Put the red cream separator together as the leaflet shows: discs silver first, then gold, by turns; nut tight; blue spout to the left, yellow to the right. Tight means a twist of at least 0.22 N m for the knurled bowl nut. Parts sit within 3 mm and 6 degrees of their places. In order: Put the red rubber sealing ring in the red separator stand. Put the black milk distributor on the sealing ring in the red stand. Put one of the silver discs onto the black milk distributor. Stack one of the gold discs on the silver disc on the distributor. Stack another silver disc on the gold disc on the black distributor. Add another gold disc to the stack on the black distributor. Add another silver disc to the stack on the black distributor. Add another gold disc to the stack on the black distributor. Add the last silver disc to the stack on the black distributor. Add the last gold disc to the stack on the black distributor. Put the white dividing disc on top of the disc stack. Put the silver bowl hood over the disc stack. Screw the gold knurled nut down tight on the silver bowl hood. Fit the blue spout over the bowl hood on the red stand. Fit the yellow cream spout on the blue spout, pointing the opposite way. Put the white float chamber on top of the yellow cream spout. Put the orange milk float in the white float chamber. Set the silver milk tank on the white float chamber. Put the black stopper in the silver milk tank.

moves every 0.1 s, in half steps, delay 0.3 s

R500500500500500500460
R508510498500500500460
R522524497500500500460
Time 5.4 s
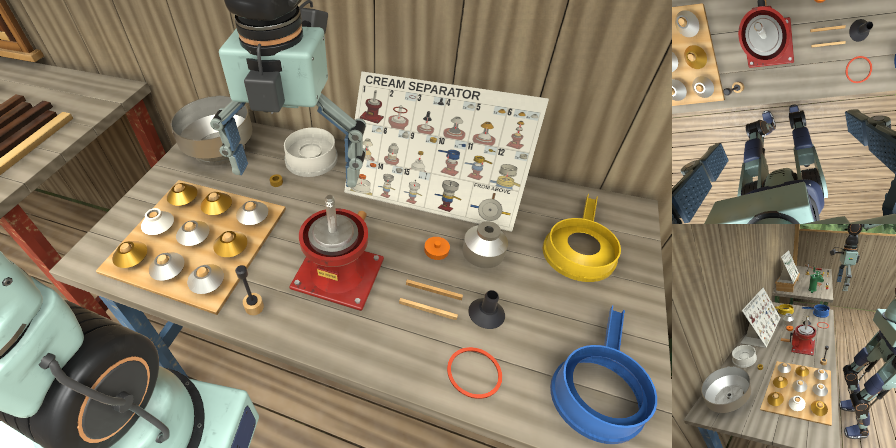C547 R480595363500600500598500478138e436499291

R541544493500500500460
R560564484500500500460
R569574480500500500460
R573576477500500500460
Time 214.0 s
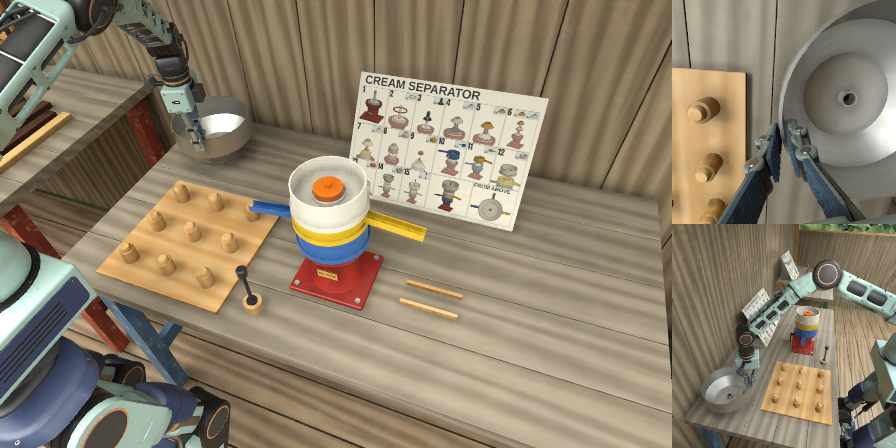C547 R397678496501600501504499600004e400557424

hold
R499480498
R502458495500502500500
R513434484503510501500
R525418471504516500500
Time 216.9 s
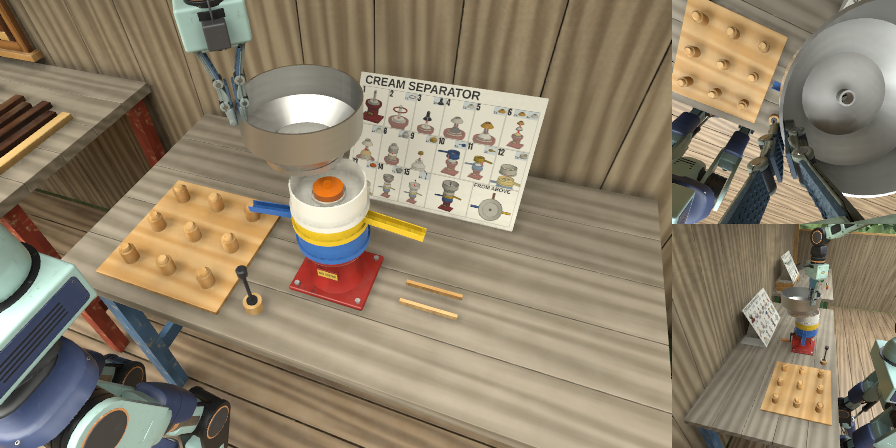C547 R453603411500600500597500525003e388503360

R512496487501504497500
R503496497
R500498500499500496500
hold
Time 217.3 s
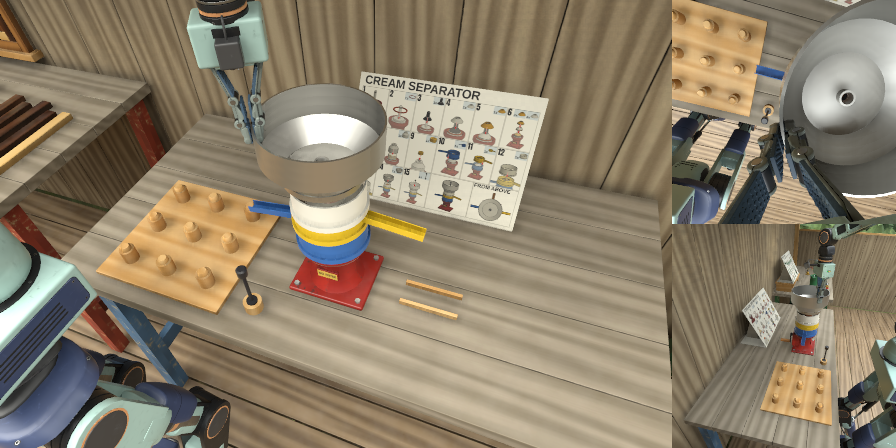C547 R459604401500600499599500513003e389503358

R500496500500500496500
R500496500
R500498500
R502502499501500493500
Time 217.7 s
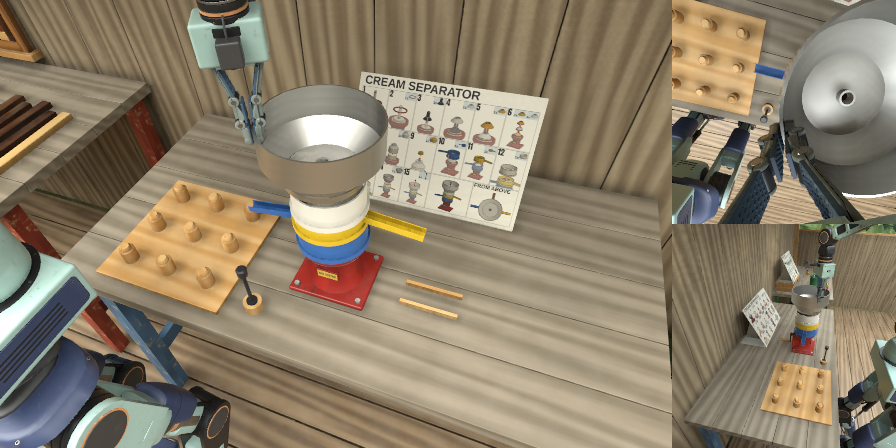C547 R459604401500600499599500513003e390503358

R504508499503500490500
R501512497
R501516497500500496500
R501520497
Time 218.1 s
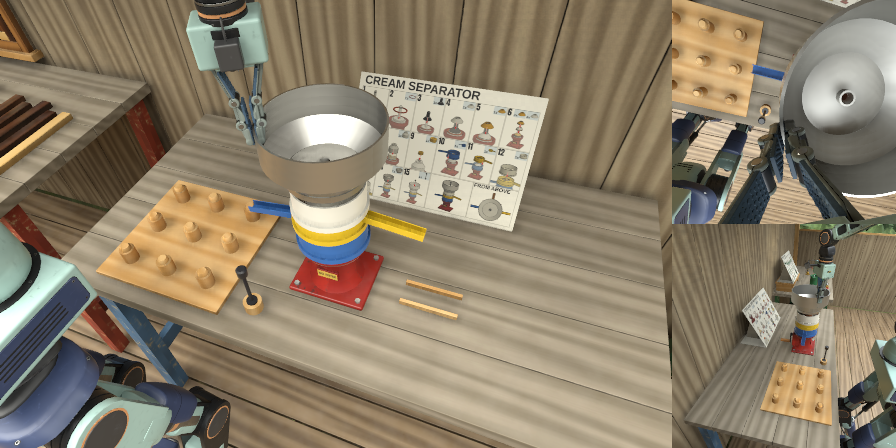C547 R460604401503600500599497512003e389502358

R501518497
R499516498
R500512500
hold
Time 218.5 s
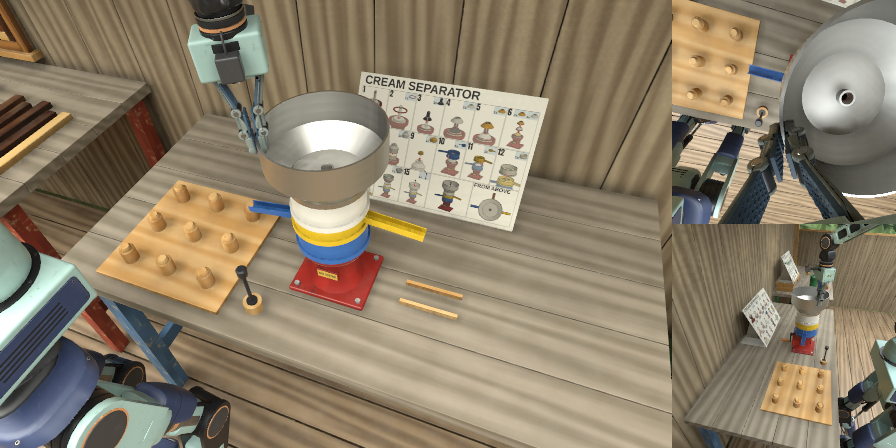C547 R460609401504600500599496513003e389502358

hold
R500498500
hold
hold
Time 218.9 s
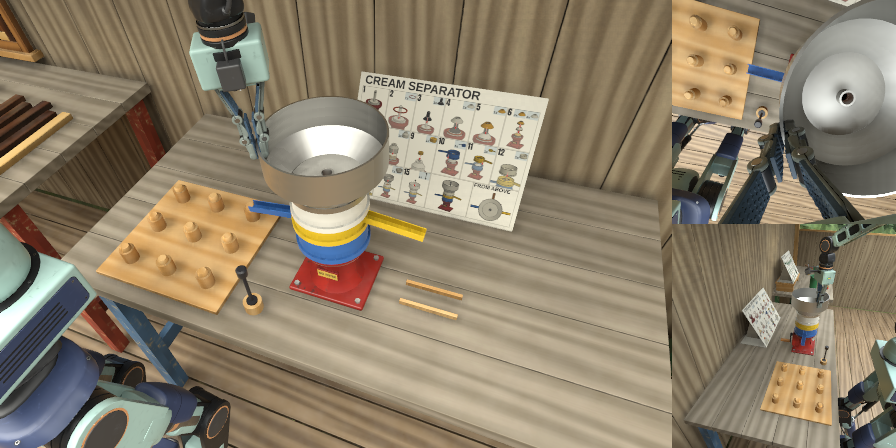C547 R460611401504600500599496513003e390503358

hold
R500500500500500500516
hold
hold
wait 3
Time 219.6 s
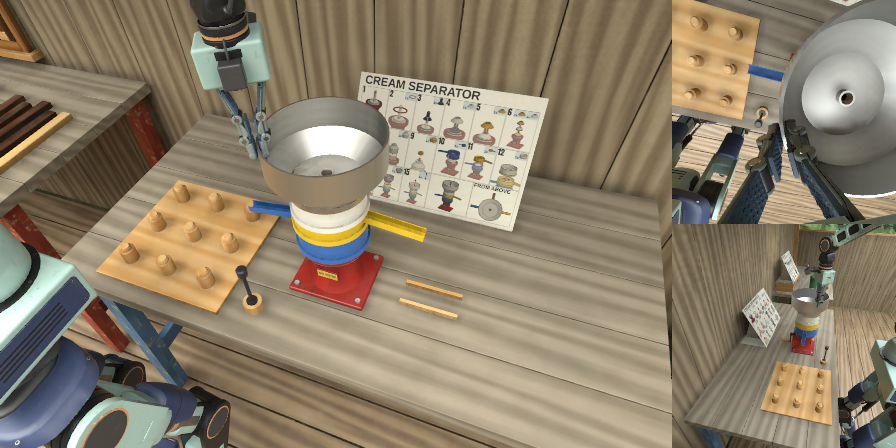C547 R460611401504600500599496513012e390503358

R500492500
R500472500
R496450500
R487430490
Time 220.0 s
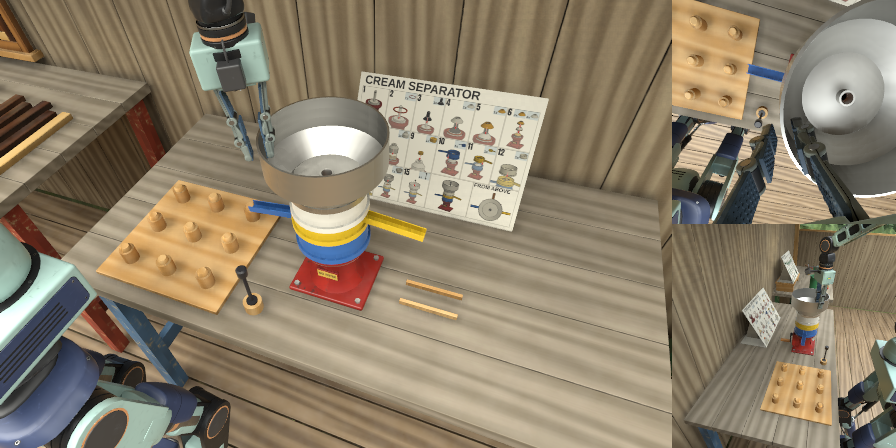C547 R460611401504600500599496513022e390503358

R478432477501500502500
R465462462
R459508456
R461556462499500503500
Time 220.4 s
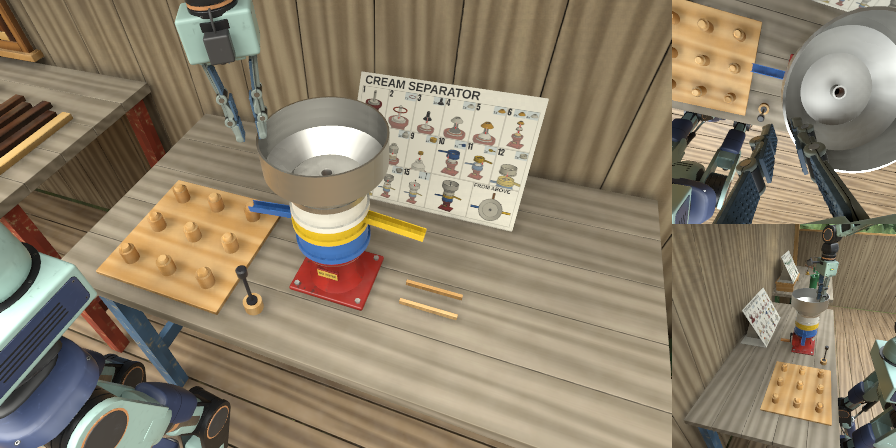C547 R458598399505600500599495513022e385501356

R467588472500500504522
R479600480
R484604483
R486602486
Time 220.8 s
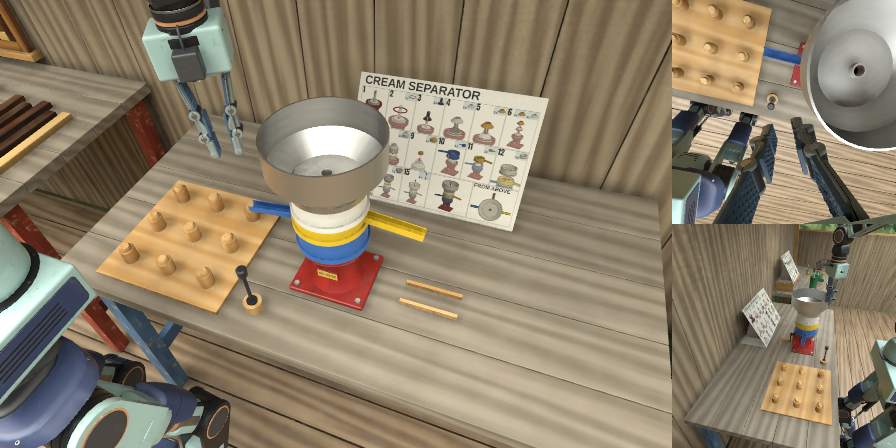C547 R449604391503600500599497513022e376499353

R487602490
R488602487500500500500
R490604485
R490604487
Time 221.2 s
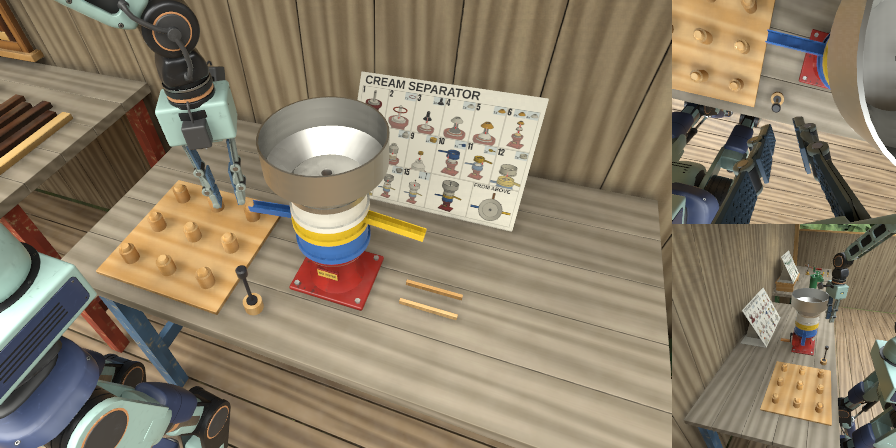C547 R446627387502600500599498512032e383501355

R492594490500500500500
R491570495
R494542496
R495518498
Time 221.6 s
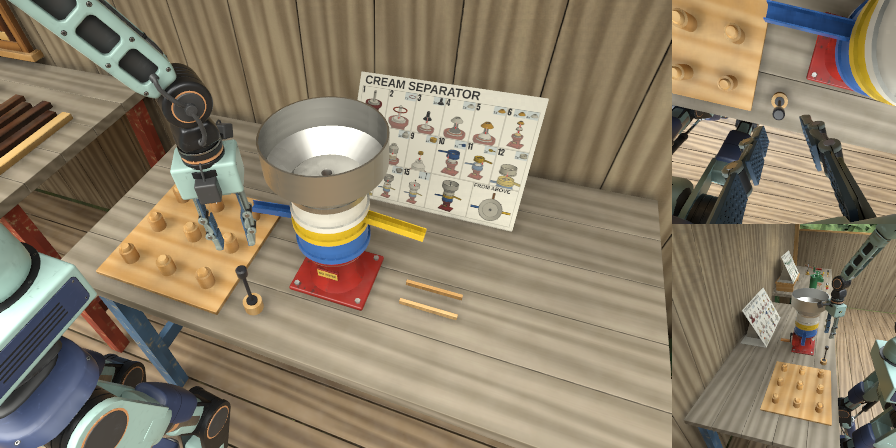C547 R444650384501600500599499512044e398506360

hold
hold
R500500500
R500506500501500502500
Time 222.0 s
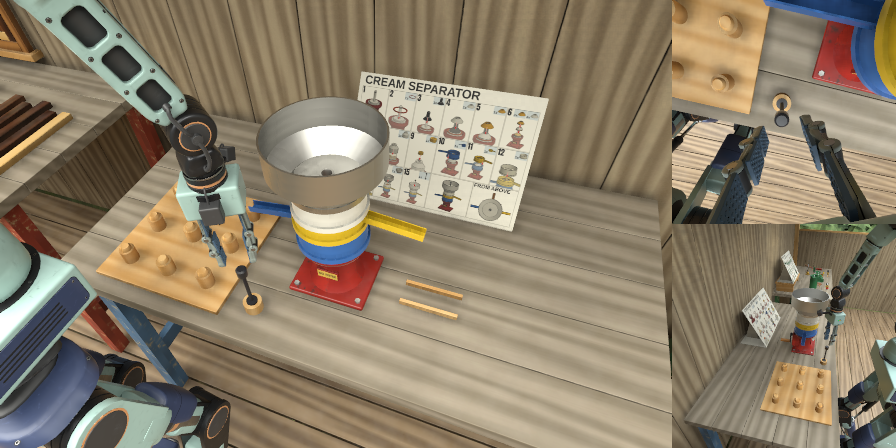C547 R443658384501600500599499512044e406510363

R499520503
R499534503501500502500
R498542501
R497542499
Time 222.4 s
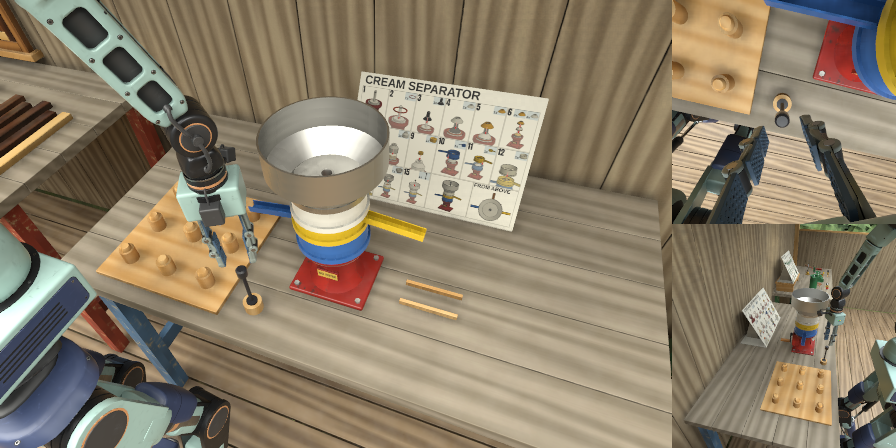C547 R443659384501600501599499512044e406510363

R497532499
R500522500500500500500
R500512500
hold
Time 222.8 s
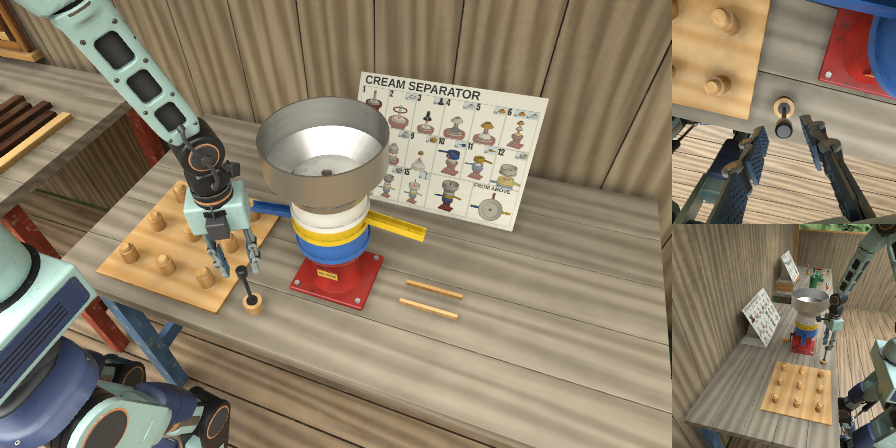C547 R442668384500600501599500512044e414515366

hold
R500500500500500500469
hold
hold
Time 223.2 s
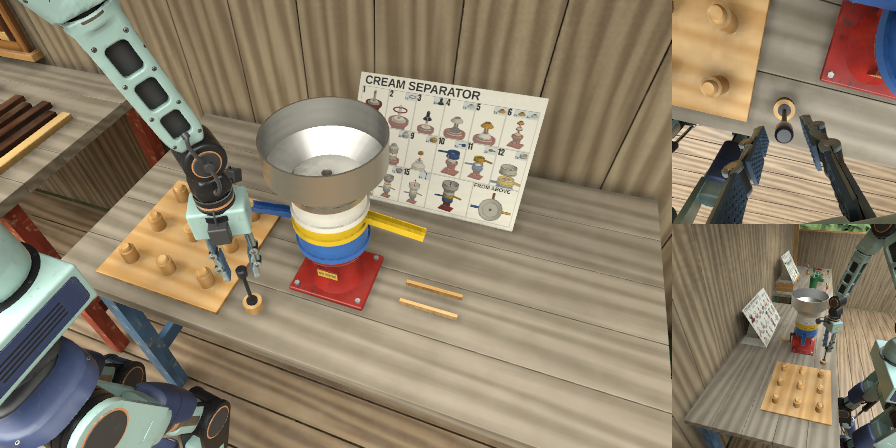C547 R442670384500600501599500512044e416518368

hold
hold
hold
hold
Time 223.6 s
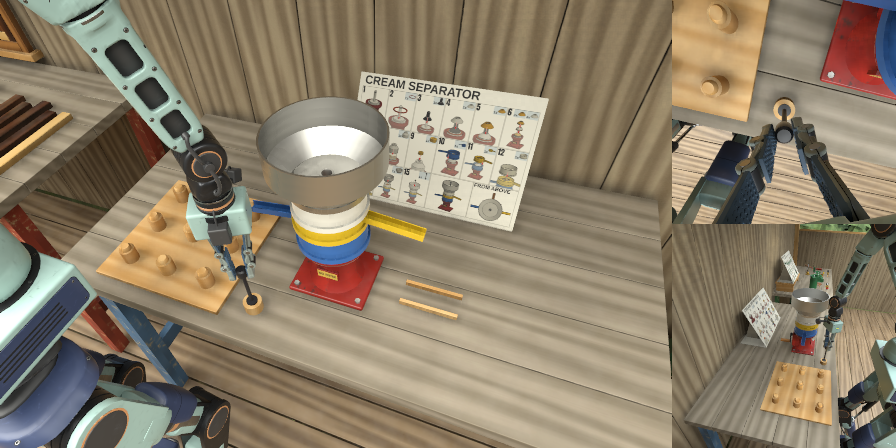C547 R442670384500600501599500512021e416518368

hold
R498480501500500500490
R497458499
R500432496
R503412497
R501398502
